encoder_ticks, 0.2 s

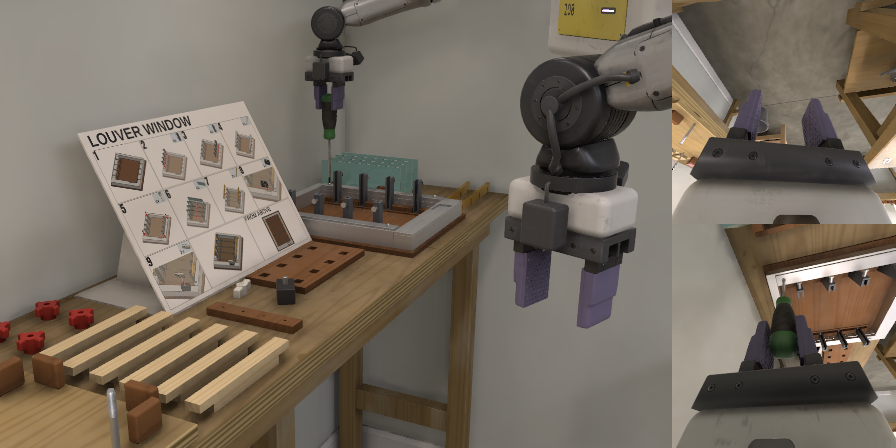R joints 12 89 -31 79 93 -71 -67, 367 -699 230, 0 0 -100, -83 56 0, 29. L joints 32 91 -67 137 64 -66 86, 266 401 200, 0 1 -100, -58 82 0, 52. Torso joints 590. Base. Camera 527 1003 453, -10 -95 -28, -99 10 0
2179,3058,1696,2944,3105,1243,1281,29,2411,3088,1289,3604,2771,1294,3032,52,590,0,0,2048

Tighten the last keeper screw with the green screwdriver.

2178,3053,1694,2940,3101,1247,1280,19,2411,3089,1289,3604,2772,1295,3032,52,590,0,0,2048
